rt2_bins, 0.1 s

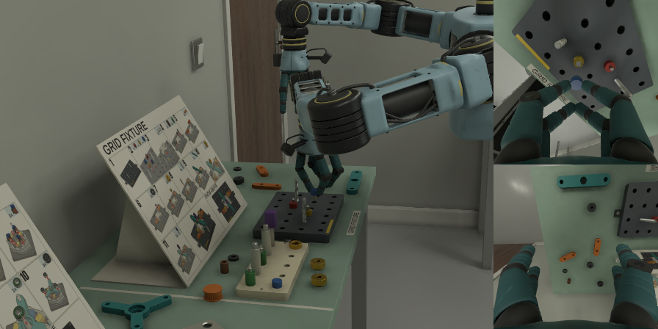R 498 -193 202, 0 0 -100, 0 100 0, 112, tips 19 -66 131, 19 66 131, -19 66 131, -19 -66 131. L 389 71 81, -9 -11 -99, 81 -59 -1, 13, tips 19 15 130, 19 -14 131, -19 -7 128, -19 6 128. Base. Camera 124 1513 596, 27 -91 -30, -96 -27 -5

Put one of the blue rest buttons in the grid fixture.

0 128 128 128 128 128 128 0 128 128 128 128 128 128 128 128 128 128 128 128 130 125 123 128 128 128 254 128 128 128 128 128 128 128 128 128 128 128 128 128 128 128
